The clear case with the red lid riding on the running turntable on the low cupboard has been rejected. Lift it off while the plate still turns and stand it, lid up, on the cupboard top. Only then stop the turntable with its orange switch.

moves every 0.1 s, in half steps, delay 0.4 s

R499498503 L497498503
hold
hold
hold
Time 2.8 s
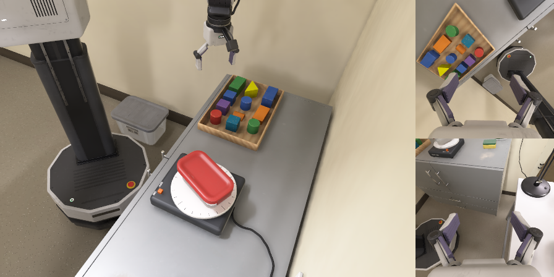C549 R334656316583556491486505401096e286563368 L514629438500600500406500467096e514552514

hold
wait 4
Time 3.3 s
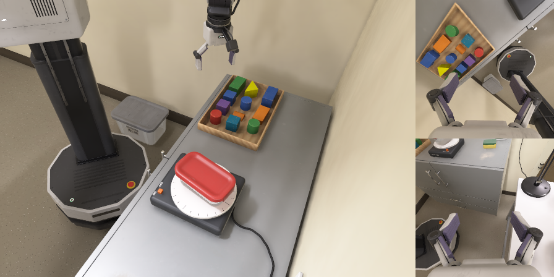C549 R334656316583556491486506401096e286563368 L514629438500600500406500467096e514551514

hold
hold
hold
hold
hold
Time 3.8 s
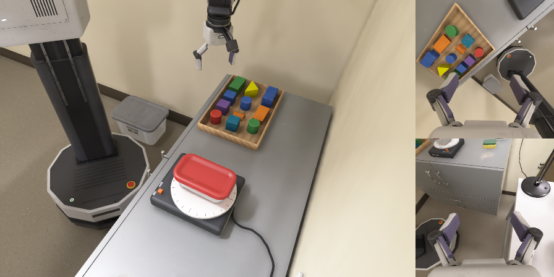C549 R334656316583556491486506401096e286563368 L514629438500600500406500467096e514551514

hold
hold
hold
hold
hold
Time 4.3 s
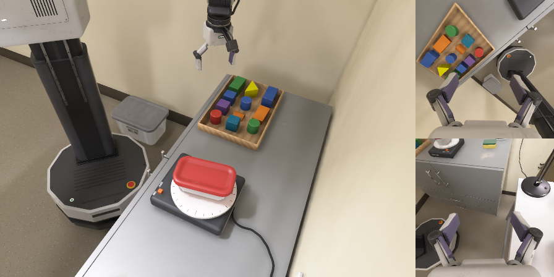C549 R334656316583556491486506401096e286563368 L514629438500600500406500467096e514551514

hold
hold
hold
hold
hold
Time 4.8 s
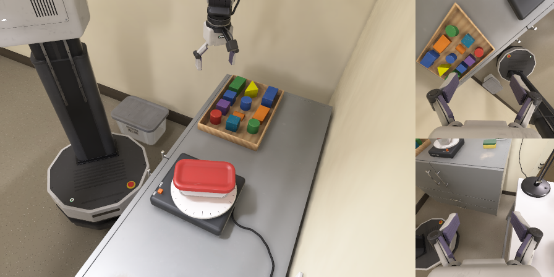C549 R334656316583556491486506401096e286563368 L514629438500600500406500467096e514551514

hold
hold
hold
hold
hold
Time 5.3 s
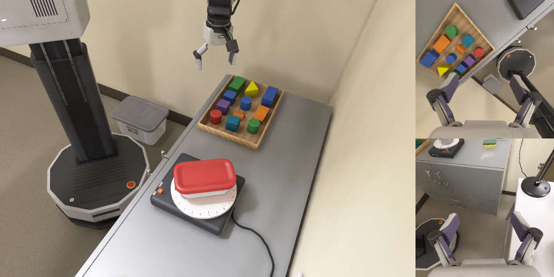C549 R334656316583556491486506401096e286563368 L514629438500600500406500467096e514551514

hold
hold
hold
hold
hold
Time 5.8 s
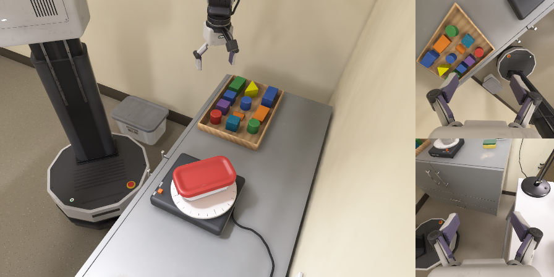C549 R334656316583556491486506401096e286563368 L514629438500600500406500467096e514551514

hold
hold
hold
hold
hold
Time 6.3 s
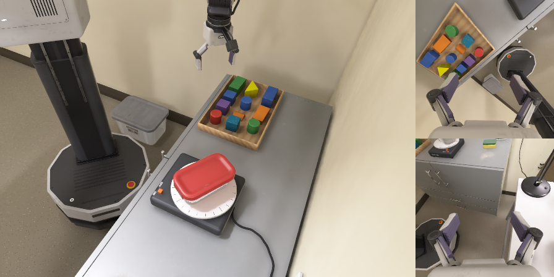C549 R334656316583556491486506401096e286563368 L514629438500600500406500467096e514551514

hold
hold
hold
hold
hold
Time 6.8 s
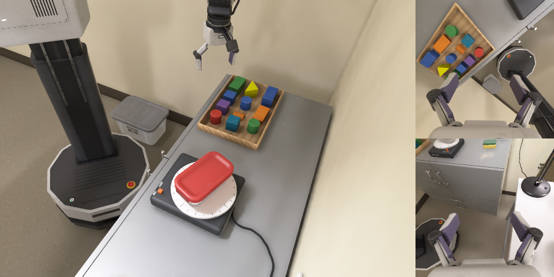C549 R334656316583556491486506401096e286563368 L514629438500600500406500467096e514551514

hold
hold
hold
hold
hold
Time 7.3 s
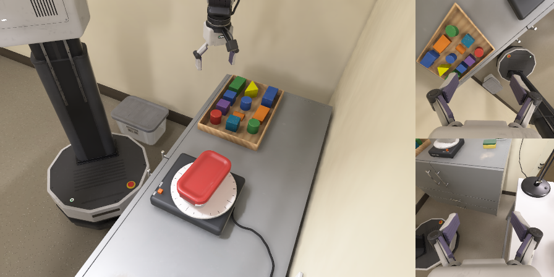C549 R334656316583556491486506401096e286563368 L514629438500600500406500467096e514551514

hold
hold
hold
hold
hold
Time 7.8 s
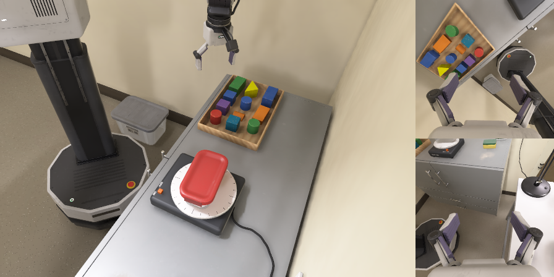C549 R334656316583556491486506401096e286563368 L514629438500600500406500467096e514551514

hold
hold
hold
hold
hold
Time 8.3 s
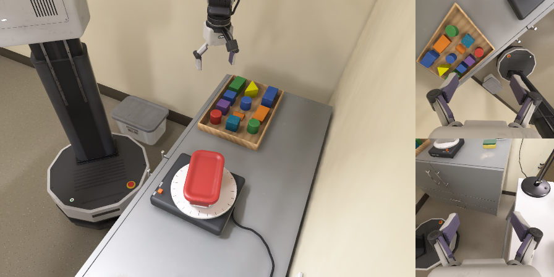C549 R334656316583556491486506401096e286563368 L514629438500600500406500467096e514551514

hold
hold
hold
hold
hold
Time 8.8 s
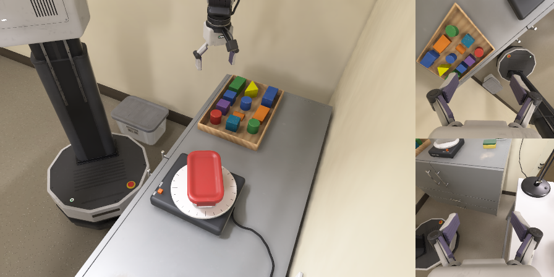C549 R334656316583556491486506401096e286563368 L514629438500600500406500467096e514551514

hold
hold
hold
hold
hold
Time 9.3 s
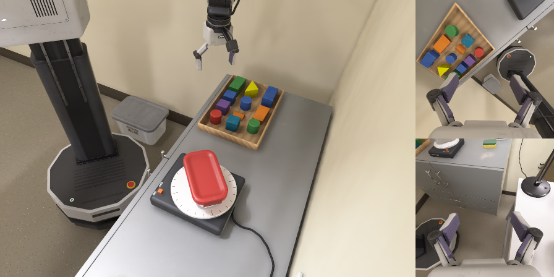C549 R334656316583556491486506401096e286563368 L514629438500600500406500467096e514551514

hold
hold
hold
hold
hold
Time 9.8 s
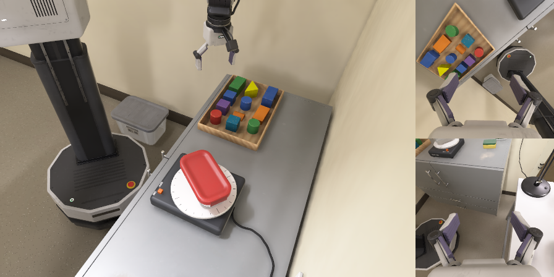C549 R334656316583556491486506401096e286563368 L514629438500600500406500467096e514551514

hold
hold
hold
hold
hold
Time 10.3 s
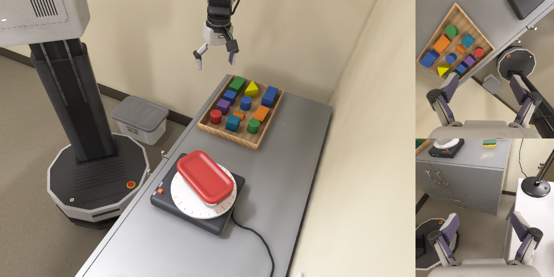C549 R334656316583556491486506401096e286563368 L514629438500600500406500467096e514551514

hold
hold
hold
hold
hold
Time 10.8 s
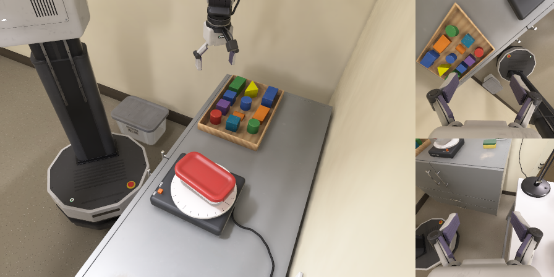C549 R334656316583556491486506401096e286563368 L514629438500600500406500467096e514551514

hold
hold
hold
hold
hold
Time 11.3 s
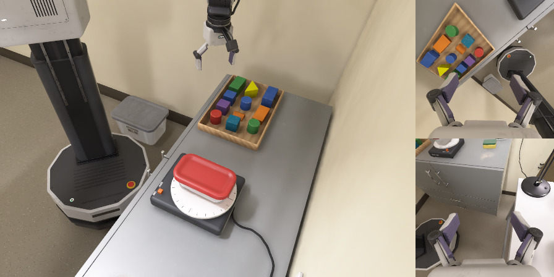C549 R334656316583556491486506401096e286563368 L514629438500600500406500467096e514551514

hold
hold
hold
hold
hold
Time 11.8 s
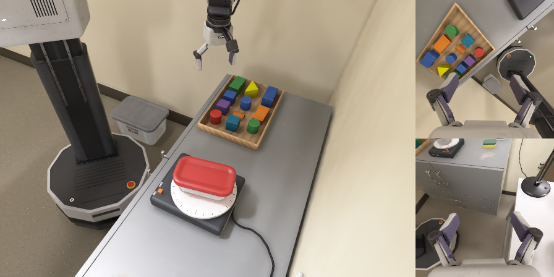C549 R334656316583556491486506401096e286563368 L514629438500600500406500467096e514551514

hold
hold
hold
hold
hold
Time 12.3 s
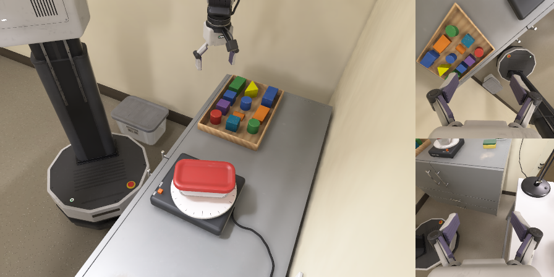C549 R334656316583556491486506401096e286563368 L514629438500600500406500467096e514551514

hold
hold
hold
hold
hold
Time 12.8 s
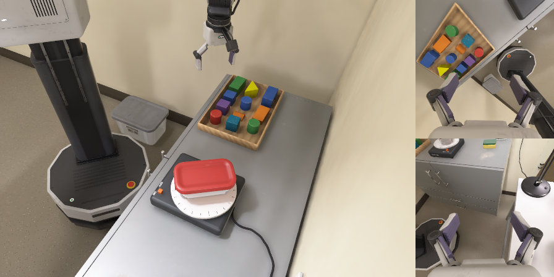C549 R334656316583556491486506401096e286563368 L514629438500600500406500467096e514551514

hold
hold
hold
hold
hold
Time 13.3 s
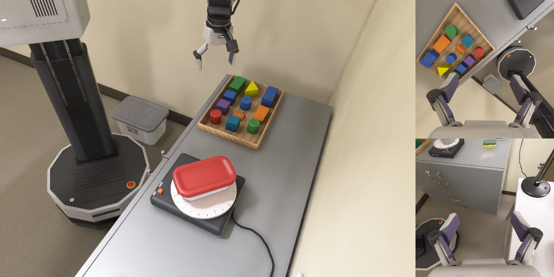C549 R334656316583556491486506401096e286563368 L514629438500600500406500467096e514551514

hold
hold
hold
hold
hold
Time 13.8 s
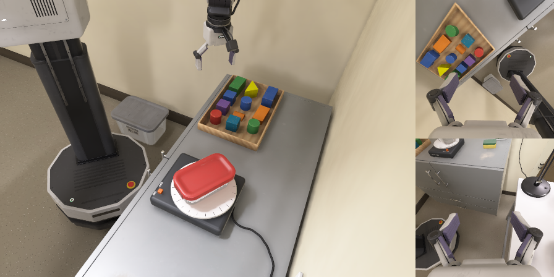C549 R334656316583556491486506401096e286563368 L514629438500600500406500467096e514551514

hold
hold
hold
hold
hold
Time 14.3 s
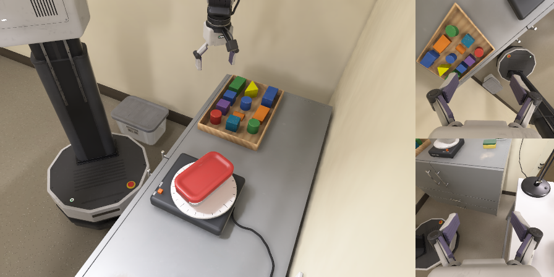C549 R334656316583556491486506401096e286563368 L514629438500600500406500467096e514551514

hold
hold
hold
hold
hold
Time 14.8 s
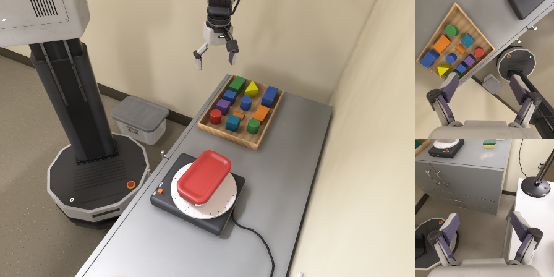C549 R334656316583556491486506401096e286563368 L514629438500600500406500467096e514551514

hold
hold
hold
hold
hold
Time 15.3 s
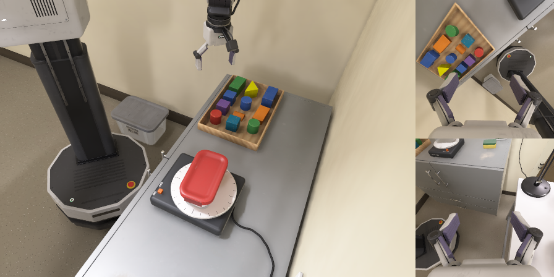C549 R334656316583556491486506401096e286563368 L514629438500600500406500467096e514551514

hold
hold
hold
hold
hold
